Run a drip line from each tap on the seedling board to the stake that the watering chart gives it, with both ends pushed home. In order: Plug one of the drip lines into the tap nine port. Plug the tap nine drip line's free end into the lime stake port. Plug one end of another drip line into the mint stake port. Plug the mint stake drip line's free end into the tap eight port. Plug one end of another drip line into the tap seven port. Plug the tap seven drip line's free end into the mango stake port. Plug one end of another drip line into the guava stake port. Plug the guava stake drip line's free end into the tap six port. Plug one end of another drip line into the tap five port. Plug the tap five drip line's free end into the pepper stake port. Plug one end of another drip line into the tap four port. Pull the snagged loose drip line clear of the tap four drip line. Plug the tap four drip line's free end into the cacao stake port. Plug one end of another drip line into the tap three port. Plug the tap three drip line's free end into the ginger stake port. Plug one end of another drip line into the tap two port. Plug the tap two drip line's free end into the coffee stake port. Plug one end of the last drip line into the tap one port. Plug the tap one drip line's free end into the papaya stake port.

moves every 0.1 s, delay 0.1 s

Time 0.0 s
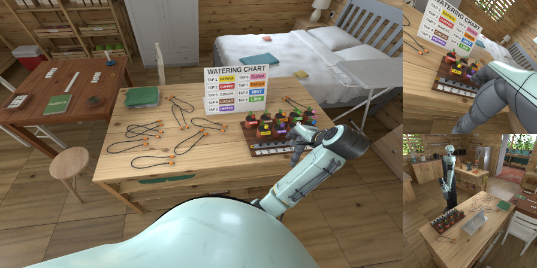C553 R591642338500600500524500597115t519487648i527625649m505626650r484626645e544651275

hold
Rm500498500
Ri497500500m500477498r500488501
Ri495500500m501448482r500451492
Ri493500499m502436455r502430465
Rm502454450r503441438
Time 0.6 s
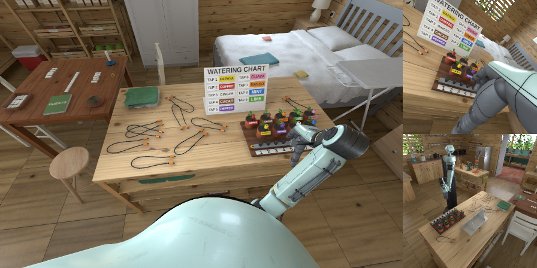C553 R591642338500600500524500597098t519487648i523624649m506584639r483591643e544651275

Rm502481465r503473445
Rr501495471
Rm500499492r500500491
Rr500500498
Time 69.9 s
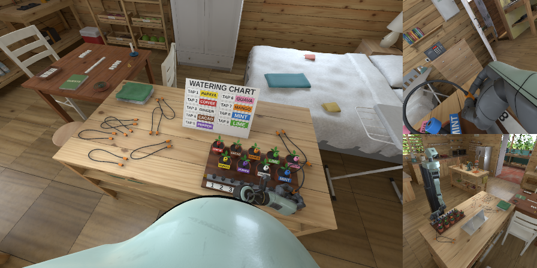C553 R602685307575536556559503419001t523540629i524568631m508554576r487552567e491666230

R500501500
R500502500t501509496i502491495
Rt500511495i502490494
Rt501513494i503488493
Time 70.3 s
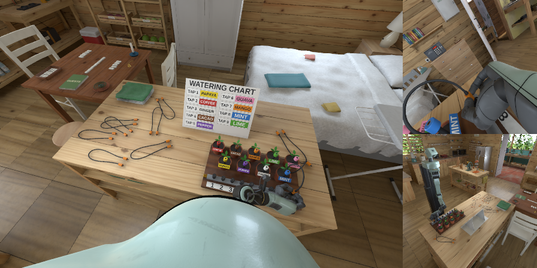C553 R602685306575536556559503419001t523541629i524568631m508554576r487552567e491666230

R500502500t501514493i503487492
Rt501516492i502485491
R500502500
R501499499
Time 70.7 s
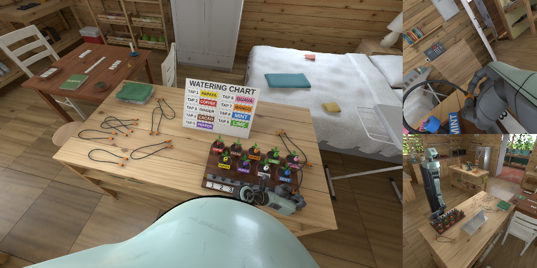C553 R602686307575536556559503419001t523541628i529567630m508554576r487552567e491666229

Rt502516492
hold
R501500499
hold
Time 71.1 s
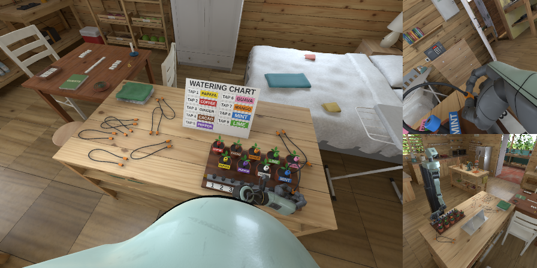C553 R602686307575536556559503419000t522541628i532566630m508554576r487552567e491666229

hold
hold
Rt504514494i496489493
Rt503512495i495490494
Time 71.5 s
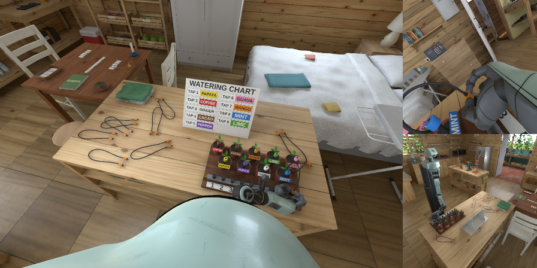C553 R602686307575536556559503419000t522541628i532566630m508554576r487552567e491666229

Rt503511495
R501500499t503511495i498490494
Rt503510495i502491495
Rt502510496
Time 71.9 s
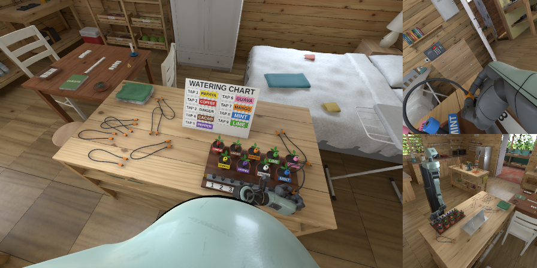C553 R602685306575536555558503419001t524541629i524568631m508554576r487552567e491666230

Ri502492496
Rt501509496
Rt501507497i501493496
Rt500504498i500495497
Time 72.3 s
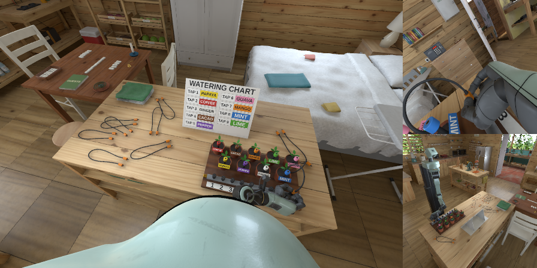C553 R602686306575536555559503419001t524541629i525568631m508554576r487552567e491666229

Rt500503499i500496498
Rt500504498i501495497
R500501501t500505498i501494497
R500502501t500504498i501495497
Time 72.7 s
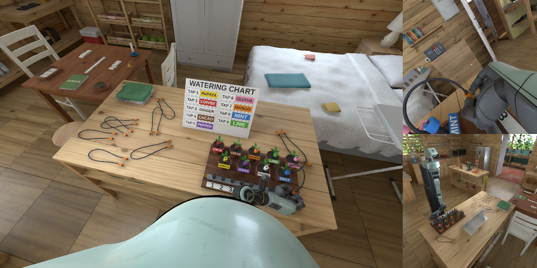C553 R602685306575536556559503419001t524541629i525569631m508554576r487552567e491666229

R500502500i500495498
Ri501494497
R499503500t500505498
Rt500506498i501493497
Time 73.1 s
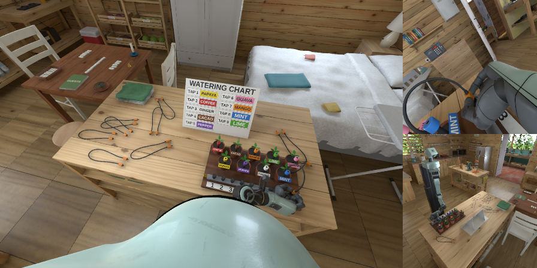C553 R602686306575536556559503419001t524541628i524569631m508554576r487552567e491666230

R500503500t500507497i501492496
Ri501491495
Ri502491495
hold
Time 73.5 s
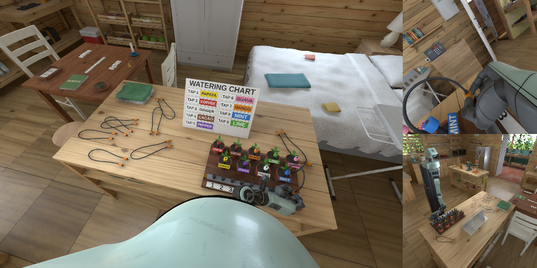C553 R602686306575536556559503419001t524541628i524569631m508554576r487552567e491666230

hold
hold
R500502501499500500500
R501502501497500501500
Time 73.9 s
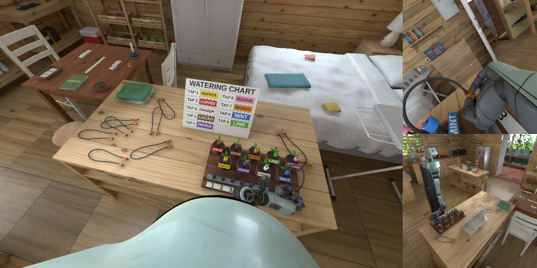C553 R602686306575536555559503419001t524541628i525569631m508554576r487552567e491666229

R501503502495500502500
R501503502494500501500
R501503502496500501500
hold
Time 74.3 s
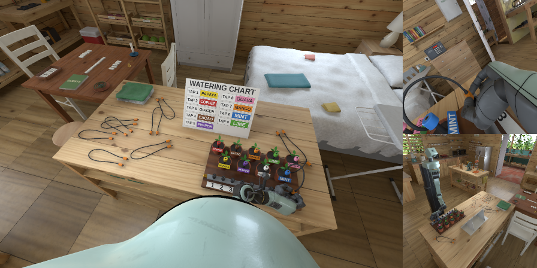C553 R602686307574541553559498419001t524541628i525569631m508554576r487552567e492666231

R500504501
hold
hold
R501503501
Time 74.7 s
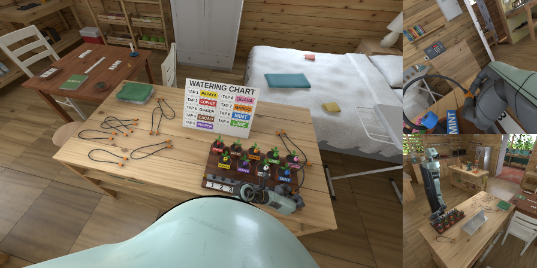C553 R602687307574542553559498419001t524541628i525569631m508554576r487552567e492666231

R500503501
hold
R500504501
hold
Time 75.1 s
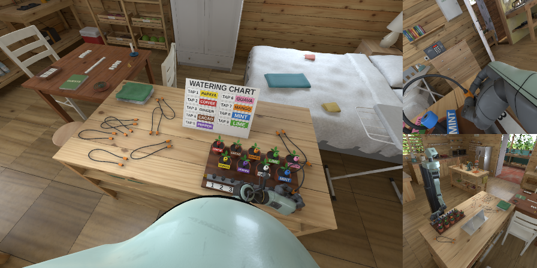C553 R602687307574542553559498419000t524542628i525569631m508554576r487552567e492667231

R500504500t498506498
R500504500
hold
R500504500
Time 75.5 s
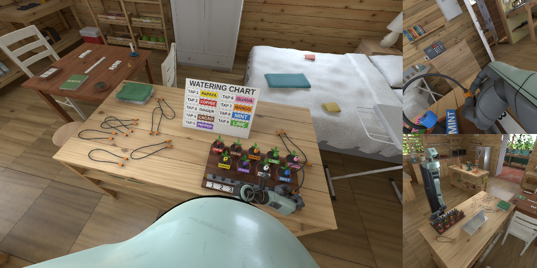C553 R602687307574542553559498419000t523542628i525569631m508554576r487552567e492666231

hold
hold
hold
hold
R500500500
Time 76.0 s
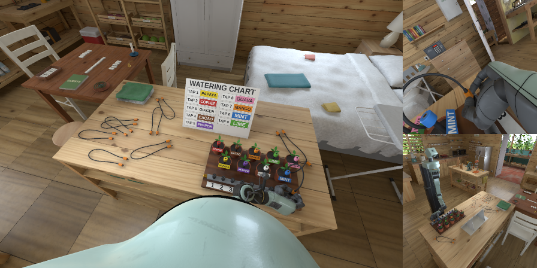C553 R602688307574542553559498419000t523542628i525568630m508554576r487552567e492666231

hold
hold
hold
R500500500
hold
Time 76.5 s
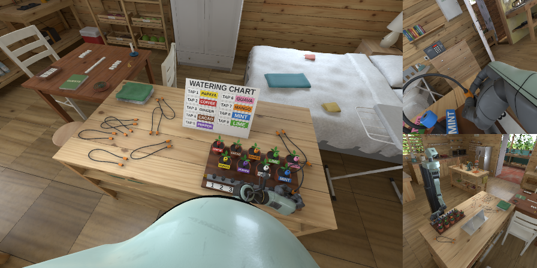C553 R602687307574542553559498419000t522542628i525568631m508554576r487552567e492666231

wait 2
Rt500504499i501493497
R500502501t500501500i500498499
R500503501t500499500i500501500
hold
Rt500499500i500501500
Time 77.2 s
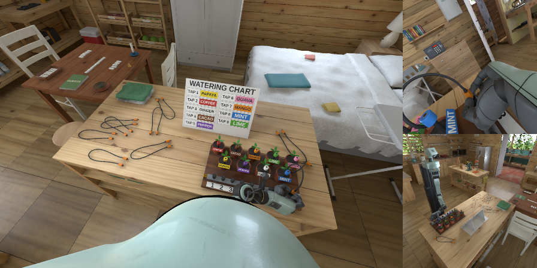C553 R602688307574542553559498419002t523541628i525570631m508554576r487552567e492666231

Rt500499500
Rt500496500i500503500
Rt499493500i499508499m500499505r500498504
Ri499508499m500498508r500497507
Rt500498501i499504500m500498509r500497508
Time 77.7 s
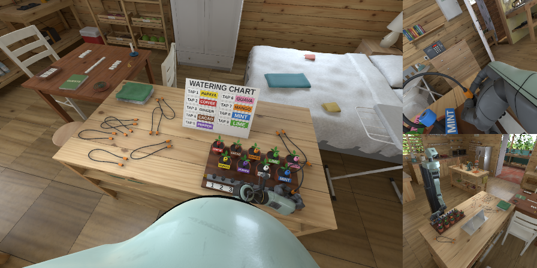C553 R602688307574542553559498419008t523537628i524574631m508553577r487551568e492666231

Rt500501500m500500507r500499507
Rm500501505r500500505
Rt500501500m500501504
Rr500500502
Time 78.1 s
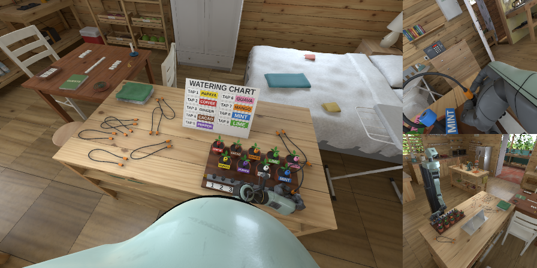C553 R602688307574542553559498419011t522535628i523578631m508552587r487549578e492666231

hold
hold
R500498500
R499496499
R499495499
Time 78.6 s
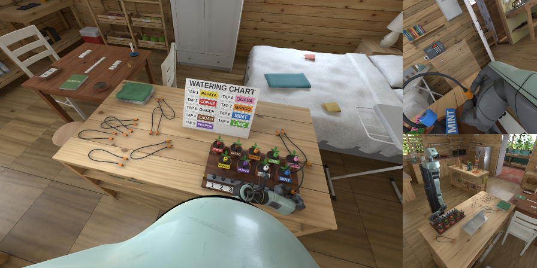C553 R602688307574542553559498419011t522535629i523578631m508553589r487549580e492666231

R500496500
R501497500
hold
R500500500
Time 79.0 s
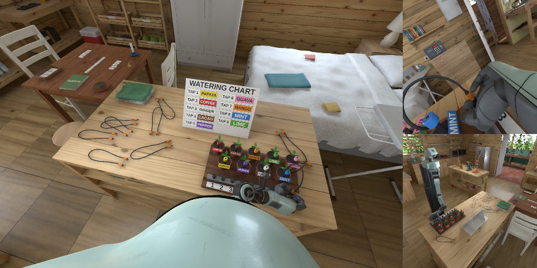C553 R602686307574542553558498419011t522535629i523578631m508553589r487549580e492666231

hold
hold
R501498501
R502496501
hold
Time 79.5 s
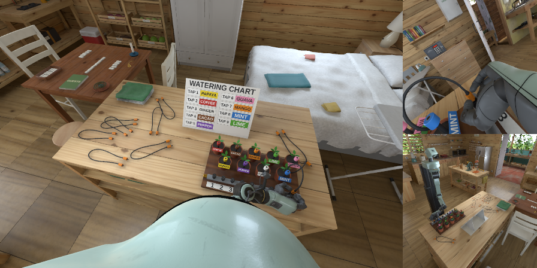C553 R602685307574542553559498419011t522535629i523578631m508553589r487549580e492666231

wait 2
Rt500501500i500498500
Rt500504500i500495500
Ri501495500
Rt500503500i501495500
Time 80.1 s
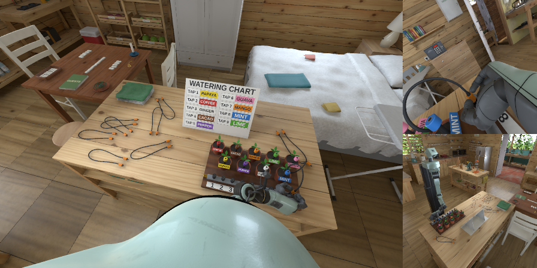C553 R603685307574542553559498419007t522537629i524575631m508553589r487549580e492666231

Rt500502500i501495500
Ri500495500
Rt500499500i500495500
Rt500501498i500497498
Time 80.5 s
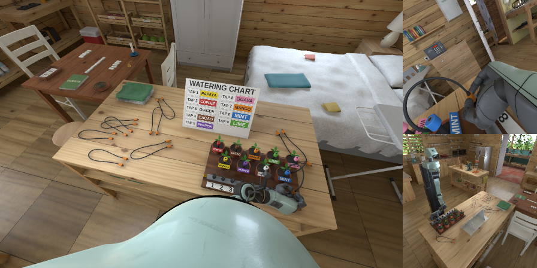C553 R603685307574542553558498419002t522539629i524570631m508553589r487549580e492667231

Rt501507496i502493495m500500496r500500497
Rt501512494i502490493r500500496
Ri502490494m500500496
Rt501512495i502488495m500500496r500500497
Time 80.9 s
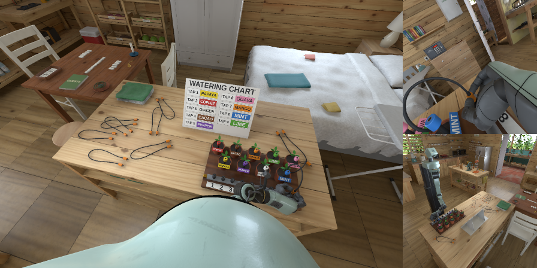C553 R603685307574542553559498419001t522540627i525568630m508553586r487549576e492667231

Rm500500496r500500497
Ri502488494m500500496r500500497
Rt502512495m500500496r500501497
Rm500500496r500501497
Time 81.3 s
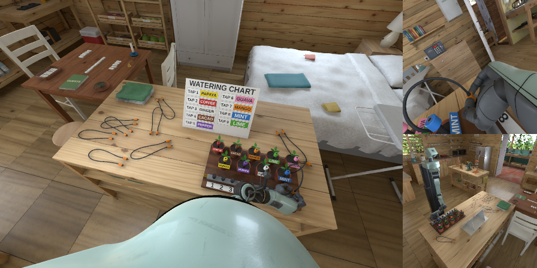C553 R603685307574542553558498419001t522541628i525568630m508553581r487549573e492667231

hold
Rm500501497r500501497
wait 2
Rr500501499
R499501500
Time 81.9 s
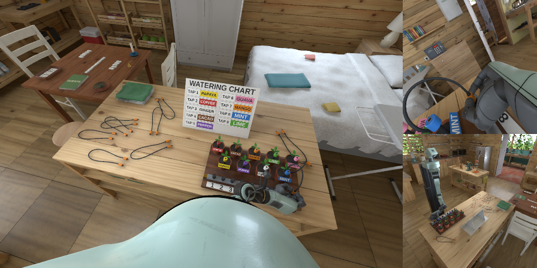C553 R603685307574542553559498419001t522541628i524568631m508554576r487550568e492667231

R499502500
R499503500
R499504500
hold
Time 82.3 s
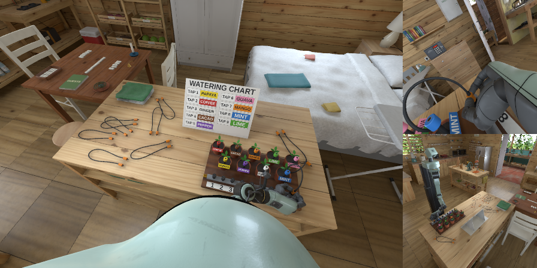C553 R603685307574541553559498419001t523541628i524568631m508554576r487551568e492667231

R500505501
R500506501
hold
R499506500
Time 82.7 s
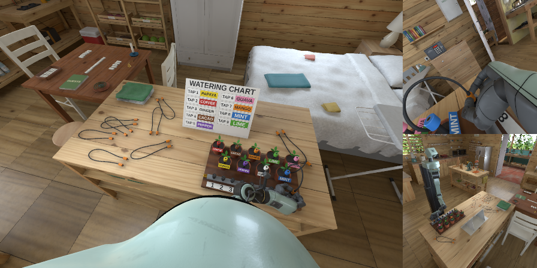C553 R603686307574541553559498419001t523541628i524568630m508554576r487551568e492667231

R500507501
R500507501
R500506500
hold
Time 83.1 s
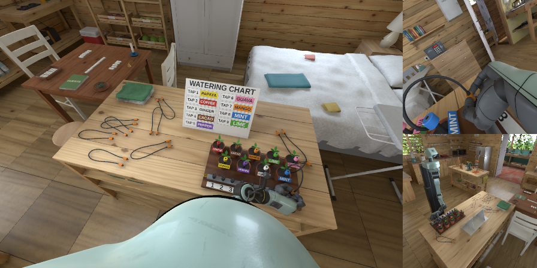C553 R603686307574542553559498419001t523541628i524568630m508554576r487551568e492667231

R500505500
hold
hold
R499505501
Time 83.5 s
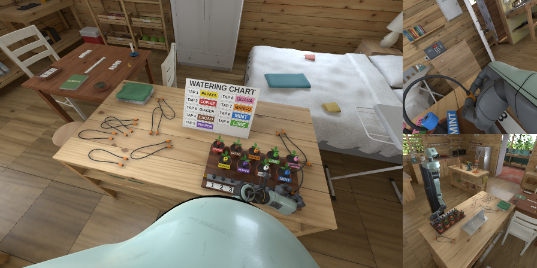C553 R603687307574541553559498419001t524541628i524568630m508554576r487551568e492667231

hold
hold
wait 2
R500503500t500508497i502491495
R500501500t500502499i501497499
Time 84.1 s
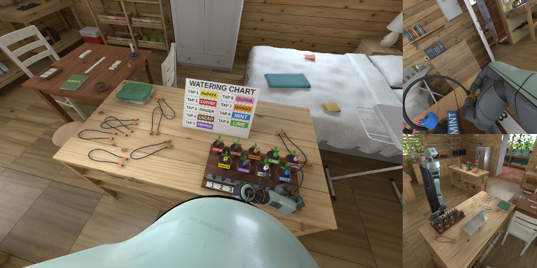C553 R603687307574542553559498419001t524541628i524568630m508554576r487551568e492667231

Rt500499500i500501500
hold
Rt500499500
Ri500501500
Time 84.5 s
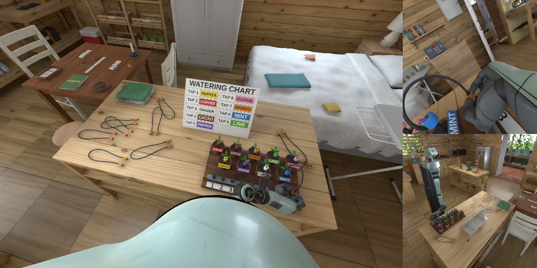C553 R603687307574542553559498419003t524539628i524570631m508554576r487551568e492666231

Rt500497500i499503499
Rt500492502i499510499m500499504r500499504
Rt499492501m500500507r500498507
Rt499496500i499506500m500500507r500497508
R499500500t499500500m500500507r500499506
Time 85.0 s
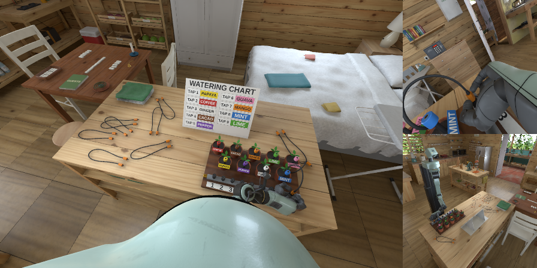C553 R603687307574542553559498419014t523532629i523578630m508553580r487550572e492666231

R498499499t500502500m500499506r500499505
R496498497t500501500m500499505r500500503
R494496496t500501500
R493495495r500500501
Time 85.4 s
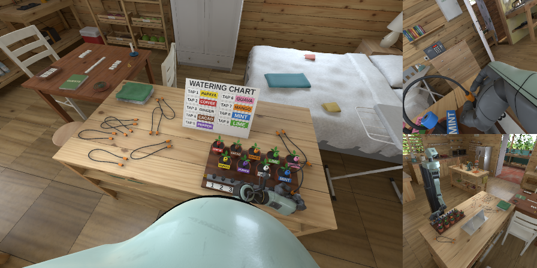C553 R602687306574542553558498419014t523533629i523580630m508552588r487548579e492666230

R493496495
R493497495
R495497496
hold
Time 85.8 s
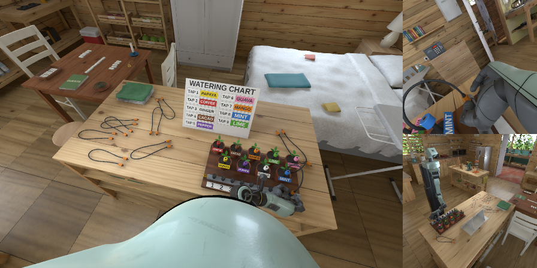C553 R598685304574542553559498419013t523533629i523580630m508552589r487548580e490666227

hold
R500500500
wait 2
R500493500
R501485500499500500500
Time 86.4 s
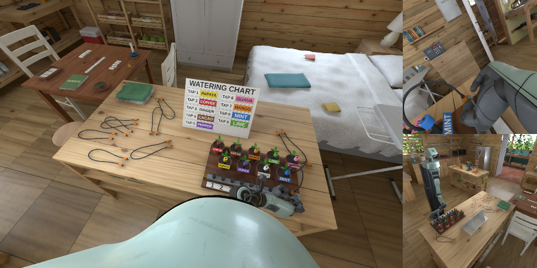C553 R598684304574542553559498419013t523533629i523580630m508552589r487548580e490666226

R502478501
R503472501498499499500
R504463502496498499500
R506457504495497498500
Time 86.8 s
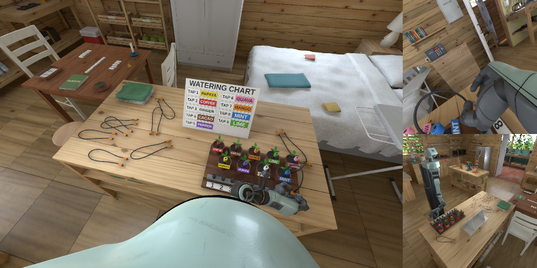C553 R599675304574543552559496419013t523533629i523580630m508552589r487548580e490666227

R508456506492496497500
R509457507490495497500
R510459510488495497500
R512463511487495497500
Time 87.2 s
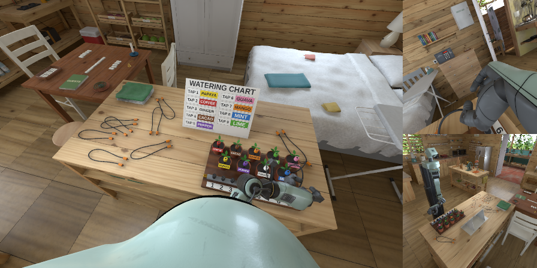C553 R602656306572546552564485424013t523533629i523580630m508552589r487548580e493667233

R514471512486495497500
R516478514486495498500
R517486515486496499500
R518492516486496499500
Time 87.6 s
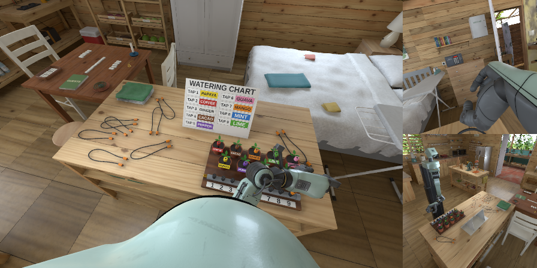C553 R608643311570555546568468435013t523533629i523580630m508552589r487548580e501667244

R519497517486496500500
R519499518485497501500
R520500518485497501500
R520501518486496502500
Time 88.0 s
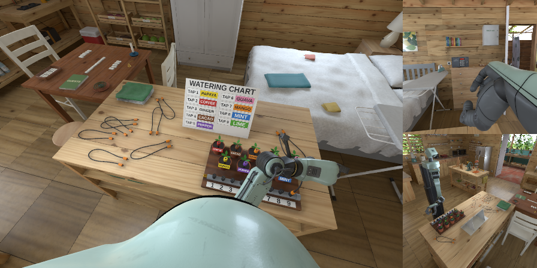C553 R616641318567565536572455447013t523533629i523580630m508552589r487548580e510666255

R519501517486496502500
R517502517486496502500
R517503517486496502500
R517503516486496503500
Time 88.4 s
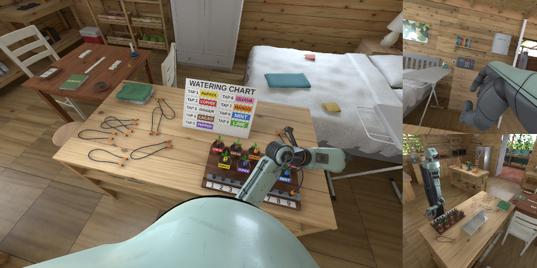C553 R625642326563574524576447463013t523533629i523580630m508552589r487548580e518664264

R515506514486496503500
R514508513486496503500
R512510512486495504500
R510512510487495504500
